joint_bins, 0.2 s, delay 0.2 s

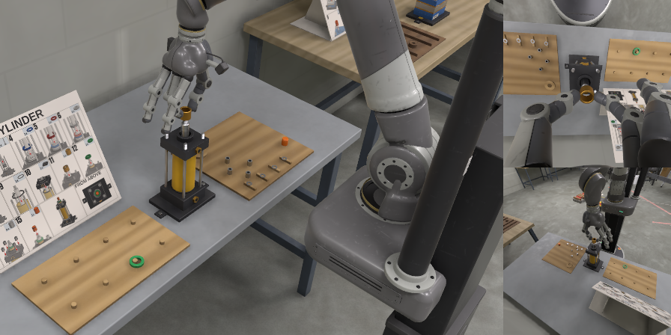R joints -11 23 -11 102 -9 66 -112, 589 33 285, 0 5 -100, 0 100 5, 23, tips 0 -24 175, 30 95 176, 0 22 178, -30 95 176. Torso joints 830. Base. Camera -253 967 1101, 44 -65 -62, -78 -62 10

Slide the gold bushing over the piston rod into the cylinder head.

128 128 128 128 128 128 128 14 128 128 128 128 128 128 128 128 128 128 128 128 128 128 128 128
